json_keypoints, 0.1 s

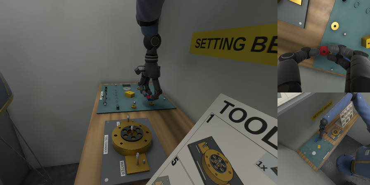R 754 -178 76, 5 0 -100, 5 100 0, 21, tips 0 -23 158, 15 21 160, -15 20 160. Camera 394 -649 328, 49 79 -37, 86 -51 5
{"arm": {"points": [748.0, -178.2, 195.6, 752.8, -198.7, 75.7, 754.9, -157.6, 75.8], "thumb": [0.0, -23.5, 158.4], "index": [15.2, 20.7, 159.8], "middle": [-15.2, 19.5, 159.9]}}

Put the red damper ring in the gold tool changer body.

{"arm": {"points": [711.3, -214.1, 203.0, 714.3, -227.7, 83.1, 715.3, -201.4, 83.0], "thumb": [0.0, -21.2, 157.6], "index": [15.2, 18.7, 159.1], "middle": [-15.2, 17.6, 159.0]}}
